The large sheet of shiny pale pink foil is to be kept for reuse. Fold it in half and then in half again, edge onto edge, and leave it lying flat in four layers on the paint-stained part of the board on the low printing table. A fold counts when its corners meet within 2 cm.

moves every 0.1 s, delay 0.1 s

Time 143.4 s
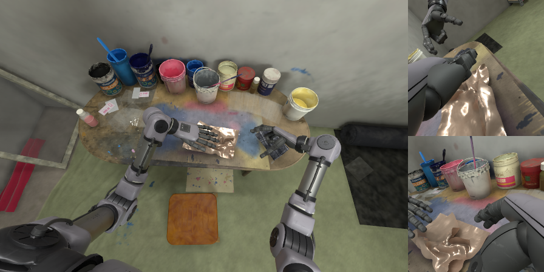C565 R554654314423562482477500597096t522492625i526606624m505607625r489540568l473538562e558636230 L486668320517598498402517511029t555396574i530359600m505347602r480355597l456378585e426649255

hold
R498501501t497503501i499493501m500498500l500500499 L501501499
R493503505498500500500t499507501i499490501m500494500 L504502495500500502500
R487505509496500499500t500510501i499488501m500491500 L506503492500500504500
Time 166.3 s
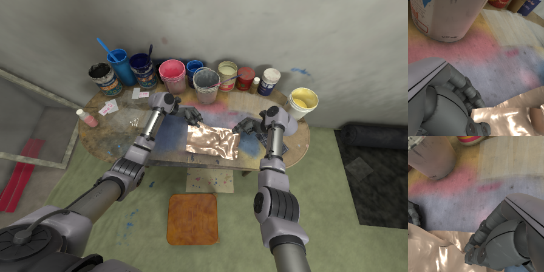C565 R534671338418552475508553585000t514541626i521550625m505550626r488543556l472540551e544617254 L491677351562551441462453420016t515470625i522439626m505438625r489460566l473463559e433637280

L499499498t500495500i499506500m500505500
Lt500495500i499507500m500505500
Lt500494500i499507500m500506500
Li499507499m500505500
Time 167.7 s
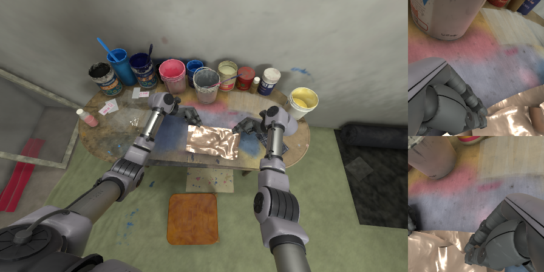C565 R534671338418552475508553585000t514541626i521550625m505550626r488543556l472540551e544617254 L491677351562551441462453420000t514459625i521449626m505453625r489460563l473463556e432638280

L499500500500499500500r500500497l500500498
R501500501 L496498501500498500500l500499498
R501501502 L493496502500497500500r500499497l500499498
R501500503 L491495503500497500500r500499497l500499498
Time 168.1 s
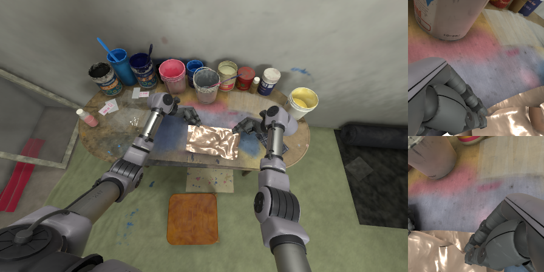C565 R534671338418552475508553585000t514541626i521550625m505550626r488543556l472540551e544616254 L490676351563551442463453420000t514459625i521449626m505453625r489460559l473462553e431638279

R501500503 L490496503500496500500
R502501503 L490497503500496500500r500499498l500499499
R502502502 L490497502500497500500l500499499
R502501502 L490497501500497500500r500498499
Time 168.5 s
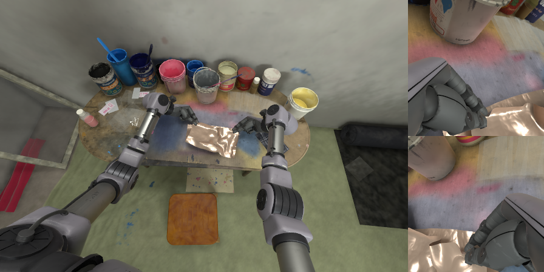C565 R535671339418552475508553585000t514541626i521550625m505550627r488543556l472540551e545614256 L486675352566551445468453418000t514459625i521449626m505453625r488458556l473461552e427638278

R501501503 L489497502500497500500l500499499
R501501503 L489499502500497500500
R502501503 L489499502500497500500
R502501503 L490499501
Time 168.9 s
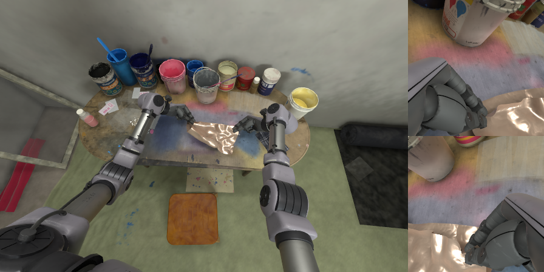C565 R535672340418552475508553585000t514541626i521550625m505550627r488543556l472540551e547611258 L482674353569551448472453416000t514459625i521449626m505453625r488457556l472460551e423639277

R502501503 L491499501500498499500
Rt502516495m500493496 L493499501
Rt502518494i499490496m500492495
Rt502520493i499489496m500491495
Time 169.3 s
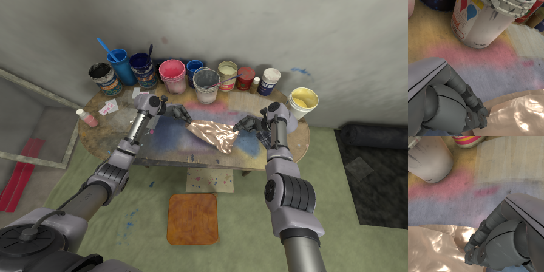C565 R535672341418552476508553585000t514541626i521550625m505550627r488543556l472540551e549605260 L479673354570550450473453416000t514459625i521449626m505453625r488457556l472460551e419638276

Rt503522492i499488495m500490494
Rt503524491i499487495m500489494
Rt503526489i499487494m500488493
hold
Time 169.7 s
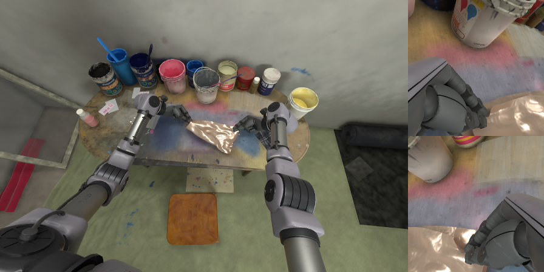C565 R536672341418552476508553585000t515541626i521550625m505550626r488543556l472540551e549605260 L479673354570550450473453416000t514459625i521449626m505453625r488457556l472460551e419638276

hold
Rt503522491i499488495m500490494
Rt502518493i499490496m500492495
R502500499t501513496i499492497m500494497 L501500500 B500500501
R504500498 L504500500 B500500503
R507500497500501500500 L507500500500501501500 B500500506
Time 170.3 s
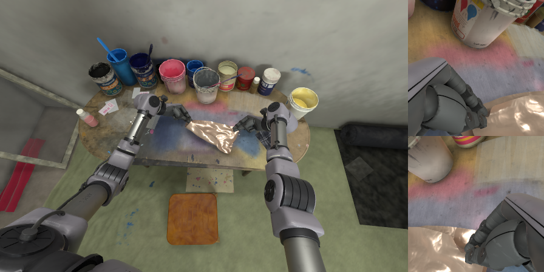C565 R536672341418552475508553585000t515541625i521550626m505550626r488543556l472540551e549606260 L479673354570550450473453416000t514459625i521449626m505453625r488457556l472460551e419638276

R510500495499502500500 L510500500500502501500 B501500509
R512500494499503500500 L512500500500503500500 B501500512
R515500493500503500500 L515500500500503500500 B501500515
R517500492500503500500 L518500500500504500500 B500500517
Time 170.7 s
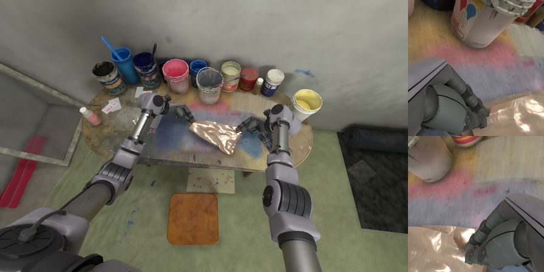C565 R539672339418552477511553584000t515541626i521551626m505550626r488543556l472540551e549612257 L483673353569551448472453416000t514459625i521449626m505453625r488457556l472460551e423639277

R518500490500504500500 L520500499500504500500 B500500519
R520500489500504500500t502516495i499490497m500492496 L522500499500504500500 B501499521
R521501487500504500500t502515495i499491497m500493496 L524500498500505500500 B501499522
R523500488500504500500t501514495 L525499498500505500500 B501500523
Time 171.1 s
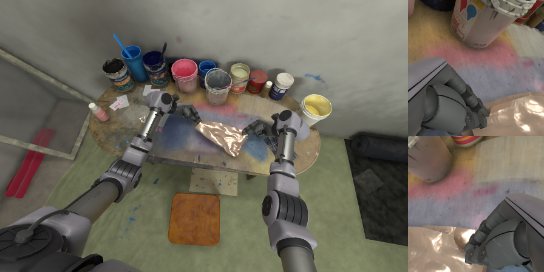C565 R547672336417552482516553583000t515541626i521551626m505550626r488543556l472540551e550619251 L491673353566550444467453418000t514459625i521449626m505453625r488457556l472460551e432638280

R523500487500505500500t502515495 L525499498500505500500 B501500523
R521500486500505501500t501514495 L524500497500505500500 B501500523
R520500486500504501500t502517495i499491497m500493496 L523500496500505501500 B501499523
R520500487500504500500t502519493i499490496m500492495 L523500496500504501500 B501499522
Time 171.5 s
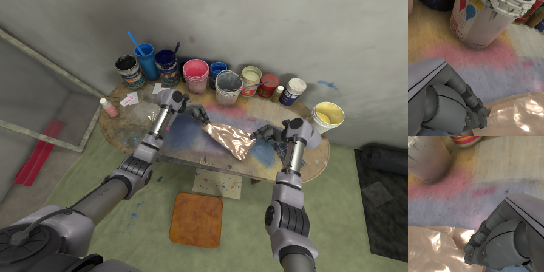C565 R556672330416552488521553582000t515541626i521550625m505550626r488543556l472540551e553626244 L502673351562550440461453421000t514459625i521449626m505453625r488457556l472460551e441636282

R519500487500504500500t502521493i499489496m500491495 L522500496501504500500 B501500521
R517499488500504500500t502519493i499490496m500492495 L519500496501504500500 B501500519
R514500489500503500500t501514495i499493497m500494496 L516500497500503500500 B500500517
R512500491500503500500 L515500497500503500500 B500500515
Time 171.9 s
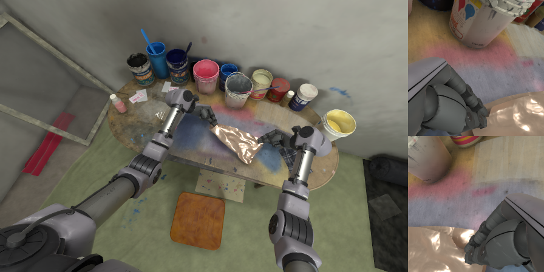C565 R564672325415552493526553581000t515541626i521550625m505550626r488543556l472540551e557630238 L511673349558551436456453423000t514459625i521449626m505453625r488457556l472460551e448634283

R511500492t502516494i499491496m500492496 L512500497500503500500 B500500511
R508500494500501500500t501514496i499492497m500493497 L509499498 B501499509
R505499496500501500500t502515495i499491497 L506499499500501500500 B501499506
R503500498t501514496i499492497 L503500500
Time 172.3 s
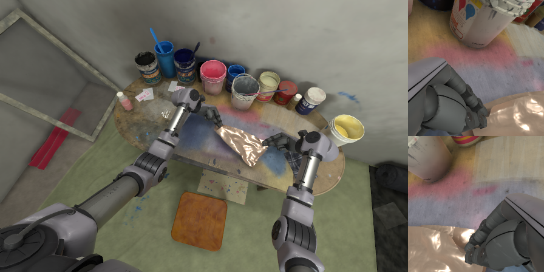C565 R568672322415553496529553580000t515541625i521551626m505550626r488543556l472540551e559632234 L516673348556550434453453425000t514459625i521449626m505453625r488457556l472460551e453632284

hold
hold
hold
hold
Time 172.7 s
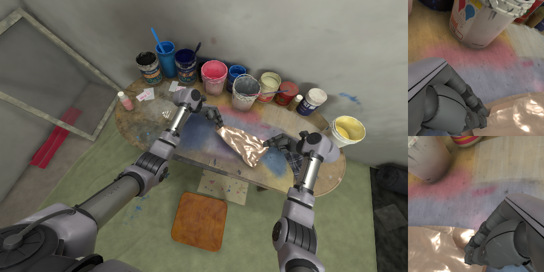C565 R569672321415552497529553580000t515540626i521549625m505549627r488543556l472540551e559632234 L517673348555550434453453425000t514459625i521449626m505453625r488457556l472460551e454632284

L500500500
R500500500
L500500500
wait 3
R500501500 L500503499506501500500
R500503500 L501506498513502500500
R500504499 L501509496516503499500
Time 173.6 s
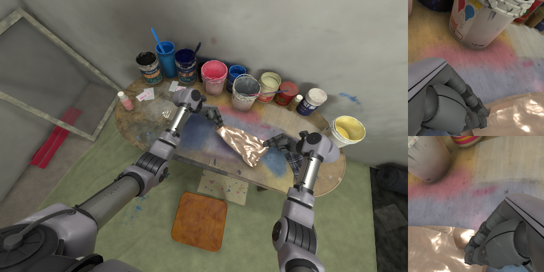C565 R569672321415552497529553580000t515540626i521549625m505549627r488543556l472540551e559632234 L517674348555552435453456424000t514459625i521449626m505453625r488457556l472460551e454633283

R500504499 L501509496516503499500
R500504501 L500510497514503500500
R499504502 L500511499512502501500
L500508499508501500500
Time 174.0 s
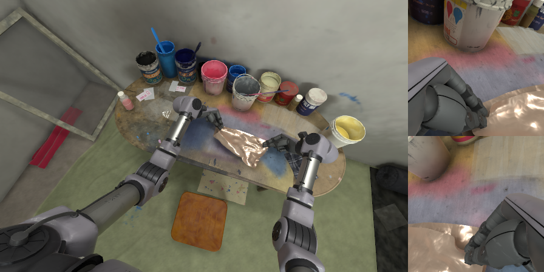C565 R568674321415552496529553580000t515540626i521549625m505549627r488543556l472540551e559632234 L517678347553566446449474418000t514459625i521449626m505453625r488457556l472460551e453637276

hold
hold
hold
hold
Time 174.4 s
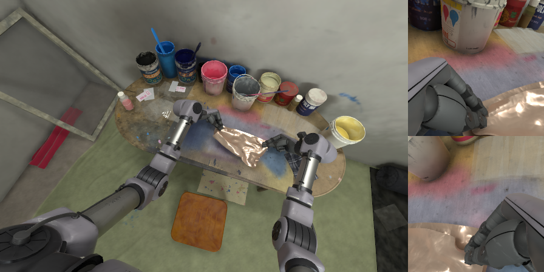C565 R568675322415552497529553580000t515540626i521549625m505549627r488543556l472540551e559632234 L518679347553569451448480417000t514459625i521449626m505454624r488457556l472460551e453639274

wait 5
Rt501511497i500497499m500498498r500499501l500500501
Rt500495500i501513503m500512500r500498504l500499504
Rt501481499i502524501m500522500r500498508
Rt501476498i502526500m500524499r500500507l501497506
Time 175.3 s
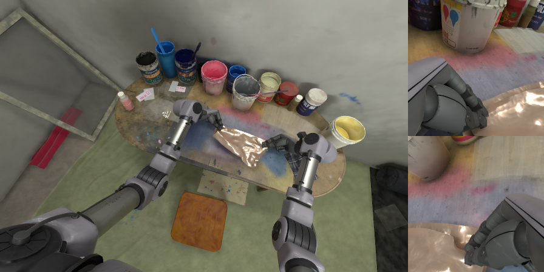C565 R568675322415552497529553580000t514539626i521554627m505555626r488541558l472539553e559632234 L518679347553569451448480417000t514459625i521449626m505454624r488457556l472460551e453639274

Rt500478498i502520498m500519499r500499506l500498506
Ri501511498m500511499
Rt500495500r500499502
hold
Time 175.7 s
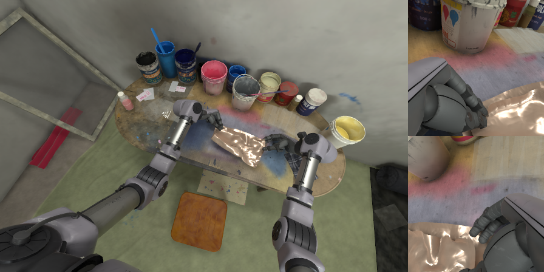C565 R568675322415553496529553580048t515515624i523578626m505578625r489540565l473537559e559632234 L518679347553569451448480417000t514459625i521449626m505454624r488457556l472460551e453639274

hold
hold
hold
hold
hold
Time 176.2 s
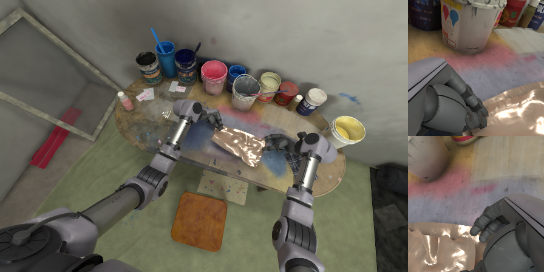C565 R568675322415553496529553580050t515514625i523579625m505579625r489540566l473537560e559632234 L518679347553569451448480417000t514459625i521449626m505454624r488457556l472460551e453639274

hold
R504496500
R511490500
R520480497502500499500
R527471493506500498500
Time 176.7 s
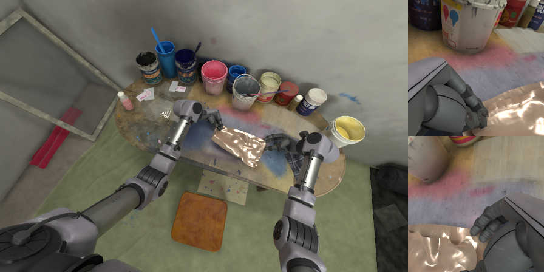C565 R570673322415552496529553580050t515514625i523579625m505579625r489540566l473537560e560631234 L518679347553569451448480417000t514459625i521449626m505454624r488457556l472460551e453639274

R527473488509498497500
R522480484511495495500
R513489486511491493500
R505495491511489492500
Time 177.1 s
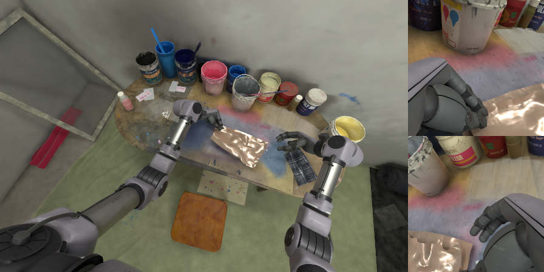C565 R581662318418557500529542586050t515514625i523579625m505579625r489540566l473537560e567632229 L518679347553569451448480417000t514459625i521449626m505454624r488457556l472460551e453639274

R502498495511487492500
R500500495510487492500
R500500495510487492500
R500500495510487491500
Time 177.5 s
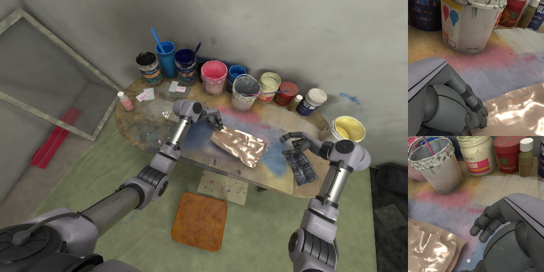C565 R583661315426567496517525595050t515514625i523579625m505579625r489540566l473537560e569633226 L518679347553569451448480417000t514459625i521449626m505454624r488457556l472460551e453639274

R500500495510487491500
R500501494510487492500
R501501494510487492500
R501501494510488492500
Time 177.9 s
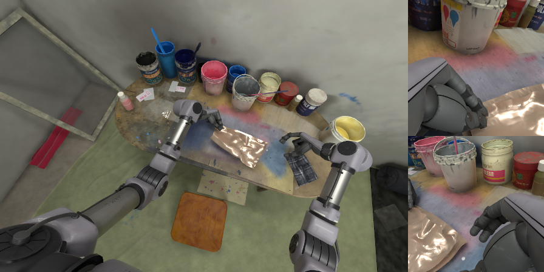C565 R584662312436577494500509600050t515514625i523579625m505579625r489540566l473537560e570633225 L518679347553569451448480417000t514459625i521449626m505454624r488457556l472460551e453639274

R500501493510488491500
R499502493509487491500
R499501493509487491500
R500501493510487492500
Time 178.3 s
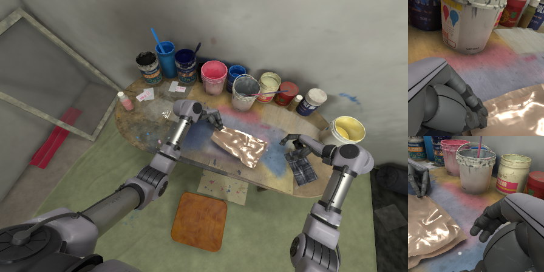C565 R584662310448585495482495598050t515514625i523579625m505579625r489540566l473537560e570634223 L518679347553569451448480417000t514459625i521449626m505454624r488457556l472460551e453639274

R500502492510487492500
R501502493510488492500
R500502493510488491500
R500502492510487491500
